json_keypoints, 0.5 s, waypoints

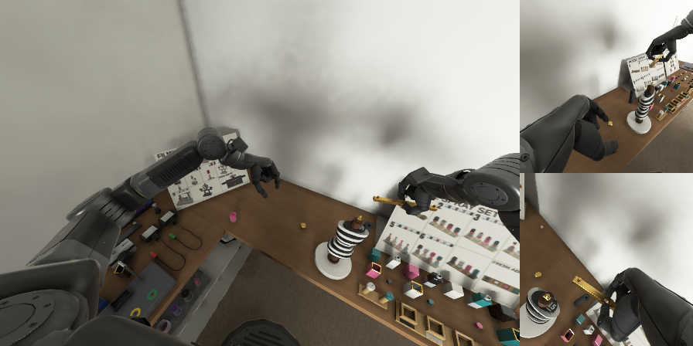R 460 -279 1115, 0 0 -100, 100 3 0, 4, tips 18 33 106, 18 60 108, 6 45 63, -10 43 56, -22 42 51. L 431 85 1107, -28 -47 -84, -86 52 0, 23, tips 15 -21 125, 15 -73 126, 6 -43 74, -10 -40 66, -21 -39 60. Base. Head 15 42. Camera 71 23 1496, 72 20 -66, 26 -97 0
{"right": {"points": [459.7, -278.5, 1234.5, 447.9, -279.0, 1114.5, 472.3, -278.2, 1114.5], "thumb": [17.6, 32.8, 106.4], "index": [18.1, 59.5, 107.9], "middle": [6.5, 45.0, 62.7], "ring": [-10.3, 43.0, 55.8], "little": [-21.8, 41.6, 51.0]}, "left": {"points": [464.9, 141.0, 1207.8, 413.2, 95.9, 1107.1, 449.6, 73.9, 1107.2], "thumb": [15.3, -20.6, 124.8], "index": [15.0, -73.0, 125.6], "middle": [6.4, -43.3, 74.2], "ring": [-10.0, -40.3, 66.0], "little": [-21.0, -38.8, 59.6]}, "base": [0.0, 0.0, 0.000], "head": [0.264, 0.724]}

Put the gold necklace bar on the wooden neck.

{"right": {"points": [459.3, -277.5, 1234.9, 449.6, -277.9, 1114.9, 469.6, -277.2, 1114.9], "thumb": [18.0, 42.8, 101.4], "index": [20.1, 48.5, 101.0], "middle": [6.5, 45.0, 62.6], "ring": [-10.1, 42.4, 55.9], "little": [-21.1, 40.7, 51.8]}, "left": {"points": [464.5, 141.7, 1208.0, 412.7, 96.5, 1107.4, 449.2, 74.5, 1107.5], "thumb": [15.4, -20.1, 124.8], "index": [15.0, -72.4, 125.6], "middle": [6.4, -43.4, 74.5], "ring": [-10.0, -40.2, 65.6], "little": [-20.7, -38.7, 59.7]}, "base": [-66.2, 58.7, -0.002], "head": [0.266, 0.724]}
